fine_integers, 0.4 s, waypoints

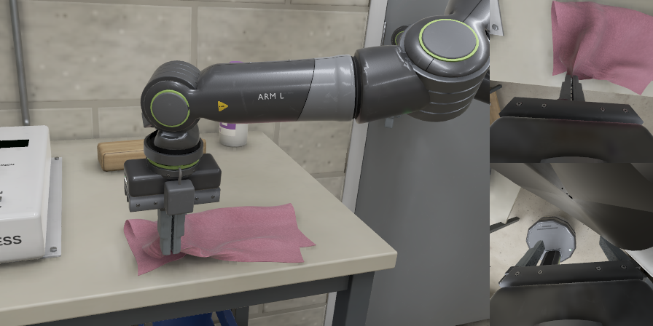R 325 -234 855, 0 0 -100, 0 -100 0, 110. L 455 621 861, 10 -10 -99, -68 -73 1, 2. Camera 129 1100 1207, 40 -84 -37, -89 -44 6
32513,-23389,85481,31395,0,-32,11000,45514,62109,86136,28636,-11250,2014,189

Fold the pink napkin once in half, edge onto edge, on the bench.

32504,-23393,85482,31406,-2,-15,11000,46083,61231,87041,27151,-10652,5556,24
